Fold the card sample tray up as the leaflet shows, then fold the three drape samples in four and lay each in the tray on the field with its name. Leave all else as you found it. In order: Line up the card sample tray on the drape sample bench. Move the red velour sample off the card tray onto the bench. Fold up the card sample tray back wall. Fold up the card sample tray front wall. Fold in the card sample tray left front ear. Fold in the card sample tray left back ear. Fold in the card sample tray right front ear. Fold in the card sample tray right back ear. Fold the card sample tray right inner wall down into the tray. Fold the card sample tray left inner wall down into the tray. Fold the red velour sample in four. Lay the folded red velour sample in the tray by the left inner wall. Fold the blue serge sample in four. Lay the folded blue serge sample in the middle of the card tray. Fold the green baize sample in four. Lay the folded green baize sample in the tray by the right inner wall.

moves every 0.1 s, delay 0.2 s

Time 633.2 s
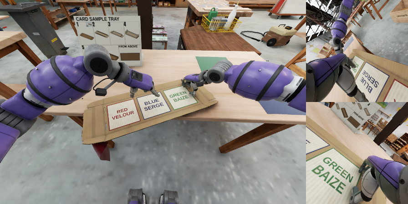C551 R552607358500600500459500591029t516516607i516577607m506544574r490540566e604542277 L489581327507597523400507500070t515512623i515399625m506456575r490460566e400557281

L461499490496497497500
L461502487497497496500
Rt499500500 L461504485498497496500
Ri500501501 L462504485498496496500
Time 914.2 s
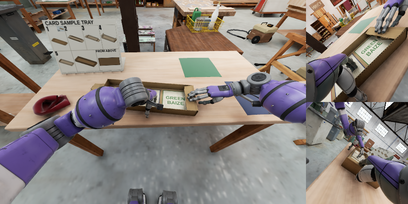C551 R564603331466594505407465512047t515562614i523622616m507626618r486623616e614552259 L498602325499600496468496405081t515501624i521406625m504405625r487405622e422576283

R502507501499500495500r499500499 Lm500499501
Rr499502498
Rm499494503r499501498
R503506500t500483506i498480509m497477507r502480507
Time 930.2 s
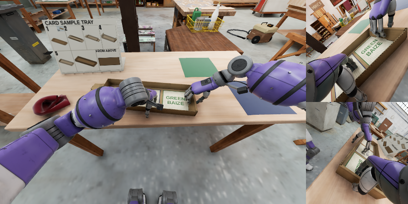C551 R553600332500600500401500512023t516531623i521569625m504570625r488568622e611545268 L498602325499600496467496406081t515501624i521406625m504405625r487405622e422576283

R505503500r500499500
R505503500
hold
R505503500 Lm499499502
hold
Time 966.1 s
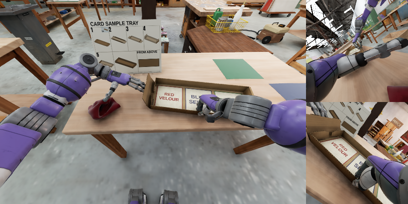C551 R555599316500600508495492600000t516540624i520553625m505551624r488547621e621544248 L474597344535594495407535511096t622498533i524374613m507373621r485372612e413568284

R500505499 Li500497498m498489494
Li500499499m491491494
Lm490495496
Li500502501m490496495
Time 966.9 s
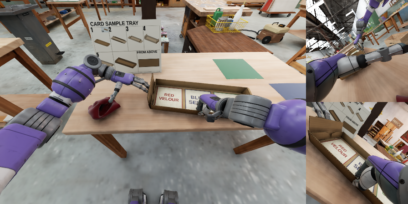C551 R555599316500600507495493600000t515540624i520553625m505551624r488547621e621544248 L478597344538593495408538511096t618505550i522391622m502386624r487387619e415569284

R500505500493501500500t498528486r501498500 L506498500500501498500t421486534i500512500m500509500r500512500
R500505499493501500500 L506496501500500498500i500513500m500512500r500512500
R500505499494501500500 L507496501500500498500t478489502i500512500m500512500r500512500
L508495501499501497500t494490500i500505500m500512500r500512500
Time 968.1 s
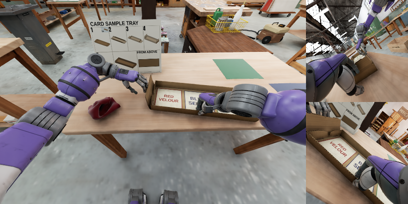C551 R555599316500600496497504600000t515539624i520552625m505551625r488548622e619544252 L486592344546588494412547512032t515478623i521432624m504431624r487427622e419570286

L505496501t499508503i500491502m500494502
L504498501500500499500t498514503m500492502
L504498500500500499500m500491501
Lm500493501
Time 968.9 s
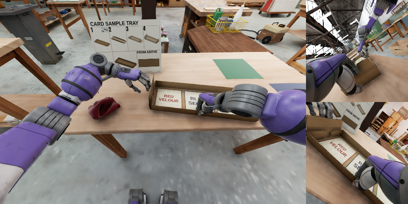C551 R555599316500600496497504600000t515539624i520552625m505551625r488548622e619544252 L488590344550587493414550513037t514479624i521428626m504425626r487427622e420571287

hold
Ri499476487m500498499r500499499 L501501501m499500500
Lm500501500
hold
Rt498528487r500497499 L501500500
Lm501500500
Lm501500500
Rr501499500 L505499498500500499500
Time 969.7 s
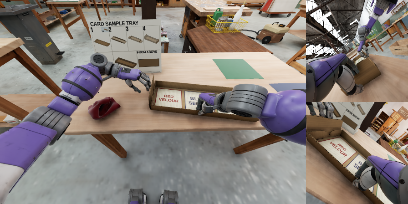C551 R555599316500600496498504600000t515539624i520552625m504551625r487547622e619544252 L489590344550587493414550513036t514479624i521428626m504427625r487427622e421571287

L509497497500501497500
L512496496500501497500
L512498497e502500501
L512500498
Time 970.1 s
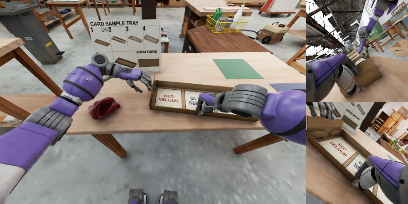C551 R555599316500600496498504600000t515539624i520552625m504551624r488548622e619544252 L492589343552585492416553513036t514479624i521428626m504428625r487427622e422572286

L511502498
L511503498
L511504498
L510506498
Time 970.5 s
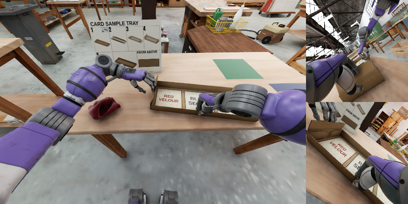C551 R555599316500600496498504600000t515539624i520552625m504551624r488548622e619544252 L496589343552585493416553513035t514479624i521429625m504429625r487427622e422572287

L509508498i500496500m499497500
Lm499497501
Li501495501
L502503500i501495501
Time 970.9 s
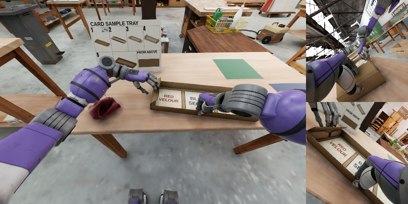C551 R555599316500600496498504600000t515539624i520552625m504551624r488548622e619544252 L499591342553585492416553513035t514479624i520430625m504428625r487427622e424573287

Lm500498501
L502502500
Li500496501
Rt499528486m500499500r500498499 L502503500
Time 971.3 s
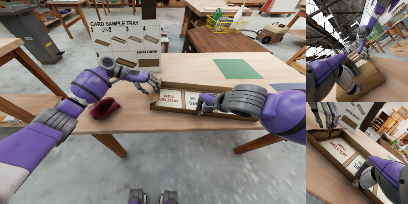C551 R555599316500600496498504600000t515539624i520552625m504551625r488548622e619544252 L499591342553585492416553513036t514479624i521429625m504427625r487427622e424573287

L504505499500500501500i500496501
L506507499500500503500
L507508499500500505500i500496501
L507509499501500507500
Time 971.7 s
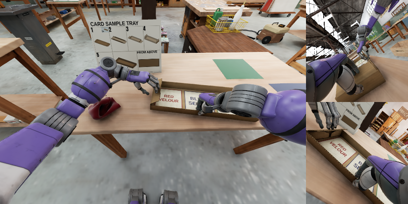C551 R555599316500600496498504600000t515539624i520552625m504551625r487548622e619544252 L500592342551585493416552513037t514479624i521427626m504427625r487427622e425573287

L507509499501500509500
L505508499501500509500i500502499
Li500503499
L501503500m501498501
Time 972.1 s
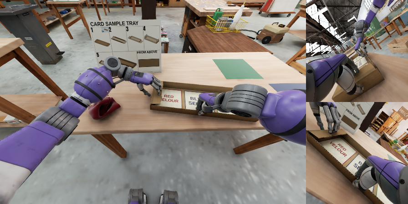C551 R555599316500600496498504600000t515539624i520552625m504551625r487548622e619544252 L502595341542590494411543514038t514479624i521425626m504428625r487427622e426572288

hold
Li500501500
L501502500500501501500t501499500m500501501r500502500
L503503499501501506500t501496500i500505500m500505500r500504500
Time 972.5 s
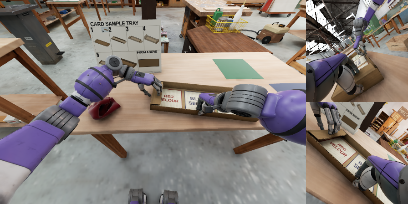C551 R555599316500600496498504600000t515539624i520552625m504551625r487548622e619544252 L502595341541591494410542514037t514479624i521427625m504427625r487427622e426572288

L506504499501500511500t500499500i500501500m499500500
L506506499502500514500t501489498i500506499m500503499
L504508500502500515500t502480495i499510497m500505499
L502509500502500516500t502479494i499511497r500503500
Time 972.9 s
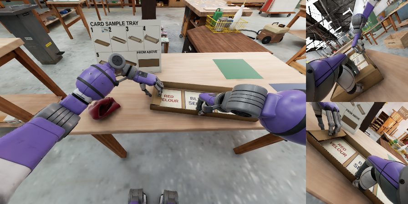C551 R555599317500600496498504600000t515539624i520552625m504551625r487548622e619545252 L503596341530595496406530515031t515476624i521430625m504430624r487431622e427570290

L501509500501500515500t501487497i500507499m500504500
L501508500501500511500t500492498i500504499
L501506500r500501500
Li500503499m500502499
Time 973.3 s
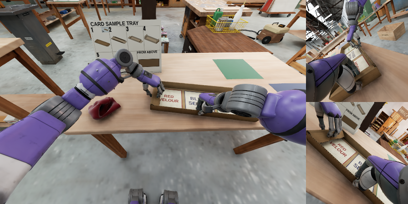C551 R555599317500600496498504600000t515539624i520552625m504551625r487548622e619544252 L503598341513599498402513516022t515470623i521434624m504432625r487434622e428566293

Rt499527487r501498498 Lt500493499i500503500m500502500r500502500
Rt499523490i499480490 Lt500495499i500502500
R500503498t499510497i500491497m500499500r500499500 Lt500496500
R500500498t500499500i500501500m500501500r500500501 Lt500498500i500500501m500501500
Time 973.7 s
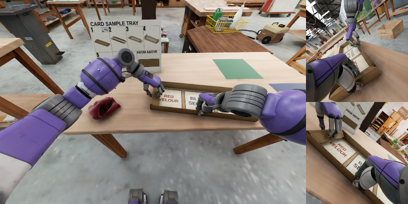C551 R555599317500600496498504600000t515539624i520552625m504551625r488548622e619545252 L503598341511599499402511516021t515470623i521435624m504433624r487436622e429566294

R500500499t500499500m500501500r500501500 Lt500499500i500499500m500499500
Rt500499500i499501500m500502500r500502500 Lt500500501i500498500
R497501502t499498500i500501500m500503500r500503500 Lt500501500i500498500
R493501505499499500500t499496500i500505500m500505500r500505500 Lt500501500
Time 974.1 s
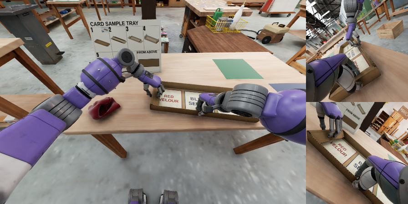C551 R555599316500600495497505600001t515537624i520555626m504553625r488549622e619544252 L503598341511599499402511516024t515472624i521434624m504432624r487436622e429566294

R488500509t500489499i500511499m500511500r500517501e492503516 Lt500501500m500499501
R486500511t500485500i500515500m500512500r500518500e490503519
R485501511499500499500t500480499i501517500m500516500r500520500 Lt500498499i500501500
R486502509t500482500i501517500m500517500r500517499 Lt500498500m500501500
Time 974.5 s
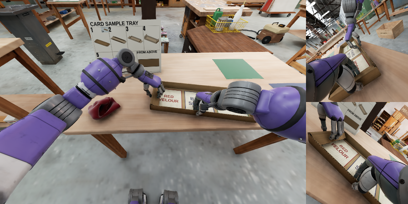C551 R551599319500600494496506600022t515527624i520565625m504563625r488564623e617545257 L503598341511599499402511516027t515474624i521433625m504431625r487435621e429566294

R491504506499500500500t500483500i501517500m500519500r500519499
R496508503t500484500i500517500m500518500r500517499
R499511500t500490500i500513500m500514500r500514500
R499512500 Lt500500499i500500501
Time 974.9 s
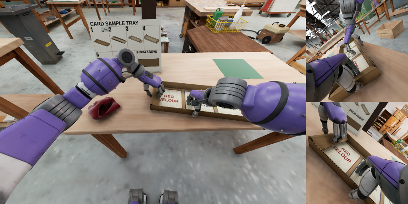C551 R547601321501600493497507600067t515504624i521587626m504586625r487587622e613548262 L503598341511599499402511516026t515473624i521433625m504431625r487435622e429566294

R500508500m500504500r500503500 L499505500500500503500m500500499
R500508499m500505500 L500508500500500505500t500501500i500499500
Rm500506501 L499510501500500507500e501495503
Ri500503500m500506501 L498510501500499506500t500498500i500501499
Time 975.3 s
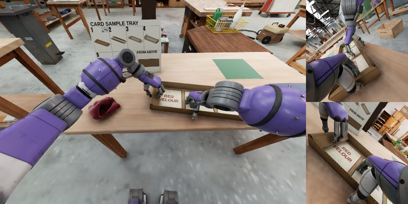C551 R547602322500600495497505600077t515499624i521593626m504591625r487595622e613549262 L503599342509600500402509516027t515473623i521432626m504431625r487435622e429566294

Rm500507501 L497509502500499505500t501494499i500503499m500501500
L497508501500500504500
Rm500508500 L497507501
Ri501503499m500508501 Li500502500m500501500
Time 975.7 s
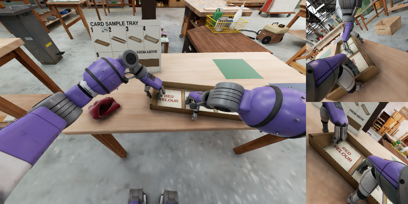C551 R547603322500600495497505600078t515499624i521593626m504591625r487595622e613549262 L503601342502600501401502516024t515471624i521433624m504431624r487435622e430564295

Rm500509501
Lt500499500
Lt499500500
Ri500499500m500508501 Lt499500501i500505501m500504501r500504500
